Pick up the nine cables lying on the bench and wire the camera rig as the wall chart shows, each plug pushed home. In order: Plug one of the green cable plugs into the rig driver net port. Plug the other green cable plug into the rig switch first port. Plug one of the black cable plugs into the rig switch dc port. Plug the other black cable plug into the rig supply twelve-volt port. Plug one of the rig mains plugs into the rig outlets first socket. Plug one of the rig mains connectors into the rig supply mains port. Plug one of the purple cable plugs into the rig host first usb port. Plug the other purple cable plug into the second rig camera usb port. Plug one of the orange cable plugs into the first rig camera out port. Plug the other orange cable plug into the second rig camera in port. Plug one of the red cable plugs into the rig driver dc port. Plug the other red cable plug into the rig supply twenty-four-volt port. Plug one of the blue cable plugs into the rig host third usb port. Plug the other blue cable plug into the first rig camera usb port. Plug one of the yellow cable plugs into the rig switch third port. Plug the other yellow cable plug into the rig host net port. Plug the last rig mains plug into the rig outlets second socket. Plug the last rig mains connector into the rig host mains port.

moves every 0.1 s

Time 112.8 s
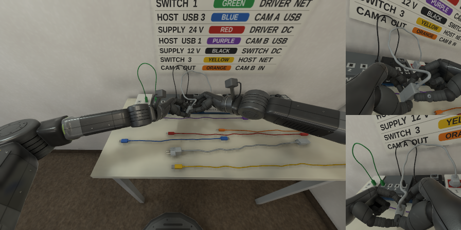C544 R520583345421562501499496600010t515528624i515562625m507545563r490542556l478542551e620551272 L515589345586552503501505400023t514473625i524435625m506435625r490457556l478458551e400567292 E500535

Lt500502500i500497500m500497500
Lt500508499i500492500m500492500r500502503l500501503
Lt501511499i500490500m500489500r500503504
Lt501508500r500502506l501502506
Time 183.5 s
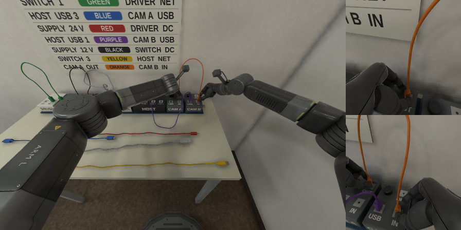C545 R537596381444583504504498600003t516533624i516559626m507545563r489543556l478542551e605557286 L506598395548581534555503417004t517467624i516441625m507455564r490457556l478458551e437557304 E500535

R506475498t499491499i499509499r500500503l500500503 L491476491t499508500i499492500m500502504r500501504
R507468497t499493500m500499507r500498506l500499504 L490468491t498506500i499493500m500503505l501502505
R507462495m500499504r500499503l501498506 L491462491m499501507r500501507l501501504e489480498
R506458490m500498505r501497504l501498504 L493458486500502500500e488477498
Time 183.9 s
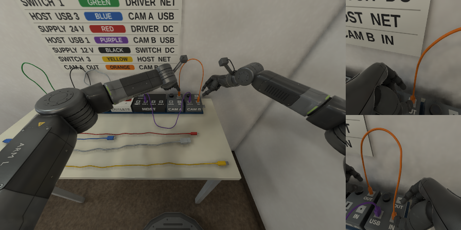C545 R540584380444583505505497600015t515526624i515568625m507543568r490541561l478540557e607553285 L503586392548581535555503417013t515474624i515433625m506458570r490459562l479460555e432551304 E500535

R505460482m500499504r500499505 L494459479500504500500m500499504r500501505l501501503e482478496
R503471471l500500502e516486485 L496470465500508500500m500500502r500500502e472486493
R500484462r500500502e520491479 L498482453500512500500m500500502r500500502l500501503e465492491
R499493455m500501502r500500501e523495475 L498492444500516500500m500499502e460497488
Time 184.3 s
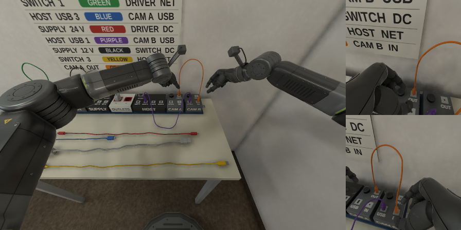C545 R542574369444583505505497600014t515526624i515568625m507542572r490540566l478540559e613548279 L502575378551581529545504411014t515474624i515433625m506458573r490459566l479462558e422545301 E500535

R499496452l501499501e523499474 L497496441500517500500e460500487
R499497451e522500473 L497499440499517500500l500499501e463502486
R500497451m499501501e520500472 L499499440499517500500e467502486
R499496451 L499498441499518500500e470501485
